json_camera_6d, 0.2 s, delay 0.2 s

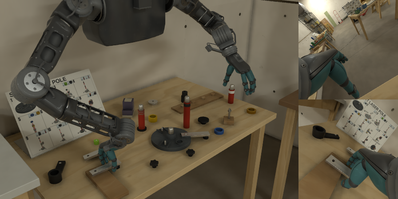R -160 261 1281, 2 90 43, -65 -31 69, 52, tips 15 13 124, 21 80 125, 4 80 125, -12 80 121. L 357 -48 1317, 2 91 42, -63 -32 71, 96, tips 15 12 123, 21 -106 124, 4 -106 125, -13 -107 122. Base. Camera 805, -2 -91 -42
{"right": {"position": [-0.160, 0.261, 1.281], "rotation": [-0.759, 0.294, -0.581, -0.650, -0.309, 0.694], "gripper": 0.052, "thumb": [0.015, 0.013, 0.124], "index": [0.021, 0.080, 0.125], "middle": [0.004, 0.080, 0.125], "ring": [-0.012, 0.080, 0.121]}, "left": {"position": [0.357, -0.048, 1.317], "rotation": [-0.777, 0.284, -0.562, -0.629, -0.316, 0.710], "gripper": 0.096, "thumb": [0.015, 0.012, 0.123], "index": [0.021, -0.106, 0.124], "middle": [0.004, -0.106, 0.125], "ring": [-0.013, -0.107, 0.122]}, "base": [0.000, 0.000, 0.000]}

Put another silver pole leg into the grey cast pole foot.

{"right": {"position": [-0.160, 0.260, 1.281], "rotation": [-0.760, 0.293, -0.580, -0.649, -0.309, 0.695], "gripper": 0.041, "thumb": [0.015, 0.019, 0.124], "index": [0.021, 0.074, 0.125], "middle": [0.004, 0.074, 0.125], "ring": [-0.012, 0.074, 0.121]}, "left": {"position": [0.357, -0.048, 1.318], "rotation": [-0.777, 0.284, -0.562, -0.629, -0.316, 0.710], "gripper": 0.096, "thumb": [0.015, 0.012, 0.123], "index": [0.021, -0.106, 0.124], "middle": [0.004, -0.106, 0.125], "ring": [-0.013, -0.107, 0.122]}, "base": [0.000, 0.000, 0.000]}
